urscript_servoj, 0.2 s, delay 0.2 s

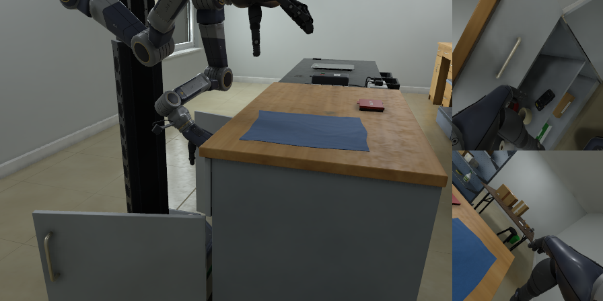R joints -32 65 24 62 13 -72 -48, 663 111 1091, 37 25 -89, 46 78 42, 96, tips 15 -12 123, 21 106 124, 4 106 125, -13 107 122, -28 104 102. L joints -57 -8 -2 86 -41 -91 87, 293 98 666, -7 24 -97, -87 -48 -5, 96, tips 15 12 123, 21 -104 125, 4 -106 125, -13 -107 121, -28 -104 102. Torso joints 580. Camera 1360 -384 1151, -83 43 -35, 46 89 1
servoj([-0.5601, 1.1368, 0.4102, 1.0787, 0.2300, -1.2526, -0.8339]) # right
rq_move(0) # right
set_thumb([0.015, -0.012, 0.123]) # right
set_index([0.021, 0.106, 0.124]) # right
set_middle([0.004, 0.106, 0.125]) # right
set_ring([-0.013, 0.107, 0.122]) # right
set_little([-0.028, 0.104, 0.102]) # right
servoj([-0.9923, -0.1369, -0.0388, 1.5054, -0.7140, -1.5926, 1.5247]) # left
rq_move(0) # left
set_thumb([0.015, 0.012, 0.123]) # left
set_index([0.021, -0.104, 0.125]) # left
set_middle([0.004, -0.106, 0.125]) # left
set_ring([-0.013, -0.107, 0.121]) # left
set_little([-0.028, -0.104, 0.102]) # left
set_torso([0.580])

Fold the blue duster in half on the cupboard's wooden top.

servoj([-0.4656, 1.0884, 0.0371, 0.8974, 0.4219, -1.0139, -0.6183]) # right
servoj([-0.9923, -0.1367, -0.0388, 1.5068, -0.7138, -1.5937, 1.5239]) # left
set_index([0.021, -0.106, 0.124]) # left
